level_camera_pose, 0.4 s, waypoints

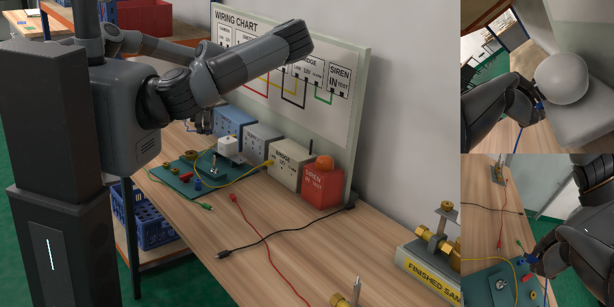R -63 559 1275, 0 100 0, -21 0 -98, 10, tips 16 32 124, 25 59 125, 6 59 125, -14 43 56. L -128 686 1722, 9 99 6, 53 0 -85, 17, tips 17 -30 123, 25 -64 125, 6 -63 124, -13 -40 64. Base. Camera 747, 1 45 89, 100 -2 0
R484640569500600500479500402010t500500500i500500500m500500500r500500500 L468672681509599506553500415017t500500500i500500500m500500500r500500500 B500500500

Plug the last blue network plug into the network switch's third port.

R484640569500600500479500402000t503519494i499489496m500493497r500498501 L467666680510599506552500415026t499504501i501496500m500495501r500500502 B500500502
